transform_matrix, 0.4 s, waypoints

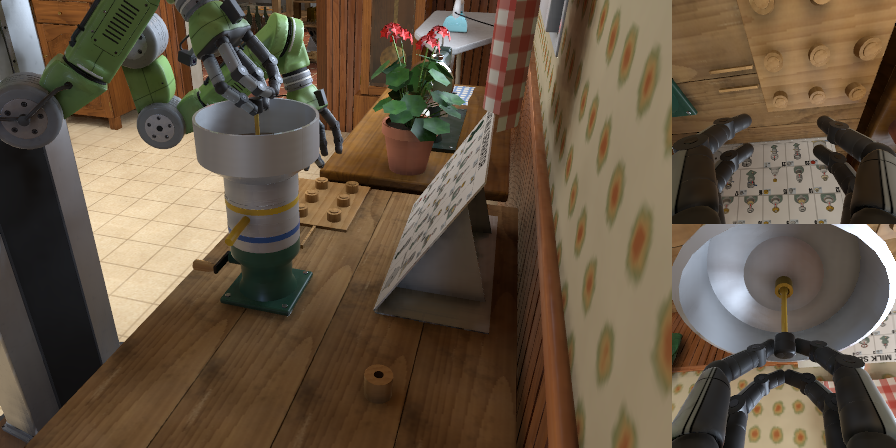R 486 52 347, 64 -2 -77, 2 100 -1, 13, tips 18 -14 146, 18 16 146, -18 5 142, -18 -5 142. L 438 342 142, 34 0 -94, 0 100 0, 69, tips 19 43 146, 18 -43 146, -18 -43 146, -18 42 146. Base. Camera 924 -623 574, -37 79 -48, 90 43 1
right matrix: -0.767 0.019 0.641 0.486 0.011 1.000 -0.016 0.052 -0.641 -0.005 -0.767 0.347; gripper: 0.013; thumb: 0.018 -0.014 0.146; index: 0.018 0.016 0.146; middle: -0.018 0.005 0.142; ring: -0.018 -0.005 0.142
left matrix: -0.941 0.003 0.338 0.438 0.003 1.000 -0.002 0.342 -0.338 -0.001 -0.941 0.142; gripper: 0.069; thumb: 0.019 0.043 0.146; index: 0.018 -0.043 0.146; middle: -0.018 -0.043 0.146; ring: -0.018 0.042 0.146
base: 0.000 0.000 0.000

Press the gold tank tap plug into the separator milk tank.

right matrix: -0.768 0.018 0.640 0.486 0.011 1.000 -0.016 0.052 -0.640 -0.006 -0.768 0.346; gripper: 0.018; thumb: 0.019 -0.016 0.146; index: 0.018 0.019 0.146; middle: -0.018 0.008 0.142; ring: -0.018 -0.007 0.143
left matrix: -0.941 0.003 0.338 0.438 0.003 1.000 -0.001 0.342 -0.338 0.000 -0.941 0.141; ring: -0.018 0.043 0.146
